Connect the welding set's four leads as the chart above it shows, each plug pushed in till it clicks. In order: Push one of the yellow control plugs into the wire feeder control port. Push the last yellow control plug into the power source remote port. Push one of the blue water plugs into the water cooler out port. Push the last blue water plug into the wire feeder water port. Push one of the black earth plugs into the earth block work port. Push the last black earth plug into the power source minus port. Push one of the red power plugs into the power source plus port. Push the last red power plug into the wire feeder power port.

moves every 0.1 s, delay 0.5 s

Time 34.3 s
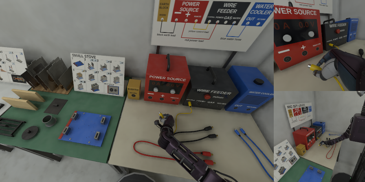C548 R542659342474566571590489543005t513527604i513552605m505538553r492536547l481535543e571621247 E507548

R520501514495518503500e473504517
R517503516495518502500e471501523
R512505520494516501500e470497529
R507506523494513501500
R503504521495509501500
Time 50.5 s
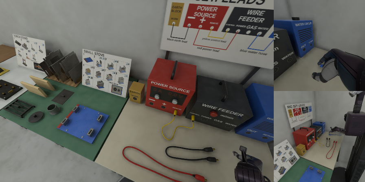C548 R618647287511578562598500482015t513520604i512559605m506536562r492534555l482533550e562618202 E505548

hold
hold
hold
hold
hold
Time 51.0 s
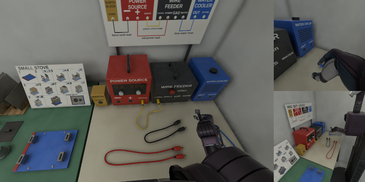C549 R579647337481578560595500530015t513520604i512559605m506536562r492534555l482533550e570618236 E477550

hold
R513498502501498500500
R529498504502495501500
R542502504503493502500
R549507505504492502500e537470500
R551514504504491502500
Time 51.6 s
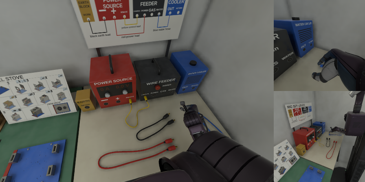C549 R571647343477578558593500537015t513520604i512559605m506536562r492534555l482533550e569618241 E473550

R547519503504492502500
R539522502503494501500
R529524503502495500500
R516521502501497500500
R507517501
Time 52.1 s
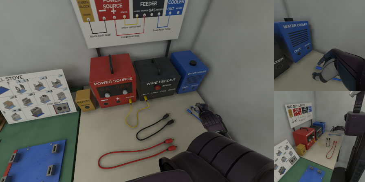C549 R593650345466574559587501549015t513520604i512559605m506536562r492534555l482533550e585605241 E473550

R501510500
R499504500500500499500
hold
hold
hold
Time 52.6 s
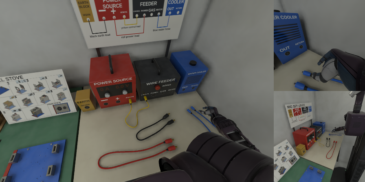C549 R606661346460571559583500556015t513520604i512559605m506536562r492534555l482533550e592600249 E473550

hold
hold
R498499500
R498499501
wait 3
R494502506497500498500
R489505512494500496500
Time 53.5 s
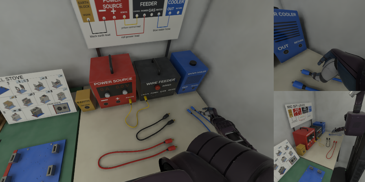C549 R606662346461571559583500556015t513520604i512559605m506536562r492534555l482533550e591600249 E473550

R486507516492500495500
R486509517492499494500
R487509515492499495500
R489510511493500496500
R493510506495500497500
R496510503497500497500
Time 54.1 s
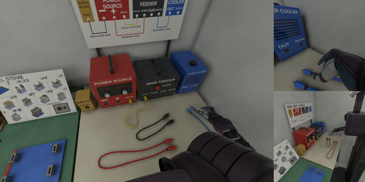C549 R604664350463575555583500556015t513520604i512559605m506536562r492534555l482533550e590603254 E473550

R498508501498500498500
R499505500
R499503500
hold
hold
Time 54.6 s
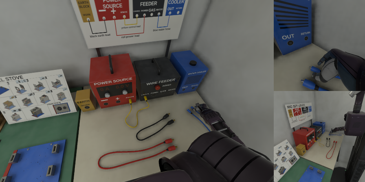C549 R599670355469584545583500556015t513520604i512559605m506536562r492534555l482533550e586606261 E473550

Rt499505500i500495500
hold
R498501500i500495500
Rt500504500i501494500
Rt500504500i501494500
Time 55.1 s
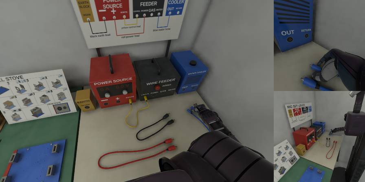C549 R599672356470585544583500556015t513520604i512559605m506536562r492534555l482533550e586607262 E473550

Rt500504500i501494500
Rt499505500i500494500
Rt499504499i500495499
Rt500511496i502489495m500500498r500500498l500500498
Rt501517493i503483492m500500497
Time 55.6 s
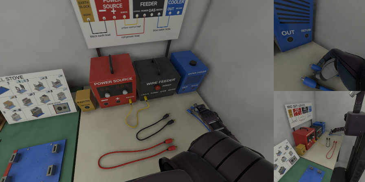C549 R599672356470585544583500556006t513525605i513552606m506536562r492534555l482533550e586607262 E473550

Rt501518493i503483492r500500497
Rt501519493i503483493m500500497l501500498
R499500499502500502500t501518494r500500498
R500500499507500505500m500500497r500500498l501500498
R501500498511500507500t501515495i503486495r500500498l500500498
